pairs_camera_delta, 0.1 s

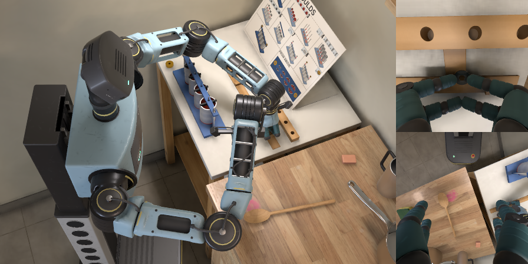R 123 59 1475, 0 53 85, -1 -85 53, 112, tips 19 -66 131, 19 66 131, -19 66 131, -19 -66 131. L 233 -7 1837, 0 53 85, 38 79 -49, 13, tips 19 14 108, 19 -15 108, -19 -7 104, -19 7 104. Base. Camera 1550, 0 -53 -85

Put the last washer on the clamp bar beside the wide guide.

R: position x=+0 y=+0 z=+0 | L: position x=-1 y=-3 z=-4 rotation rx=+0.0 ry=-0.2 rz=+0.2 grip=-13 thumb thumb_x=+0 thumb_y=-5 thumb_z=-3 index index_x=+0 index_y=+8 index_z=-4 middle middle_x=+0 middle_y=+1 middle_z=-1 ring ring_x=+0 ring_y=+0 ring_z=-1 | base forward=+0 left=+0 turn_left=+0.0
